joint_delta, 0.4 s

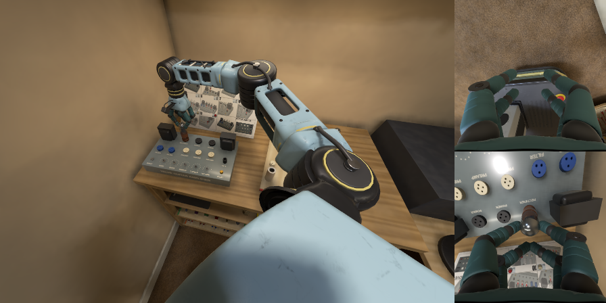R joints 97 38 -104 56 101 -83 -3, 606 -314 964, 2 1 -100, 94 35 2, 23, tips 19 -20 130, 19 19 130, -19 5 126, -19 -6 126. L joints -1 30 -87 42 -152 13 50, 51 316 418, -10 0 -99, 98 -17 -10, 40, tips 19 28 131, 19 -28 131, -19 -28 131, -19 27 131. Torso joints 703. Base. Head -47 50. Camera 105 -57 1399, 44 -47 -77, -73 -68 0

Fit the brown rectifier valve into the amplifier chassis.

R495499500499499505500485t500520492i500467482m500484491r500516491 L500500500500500500500499t500500500i500500500m500499500r500501500 B500500500
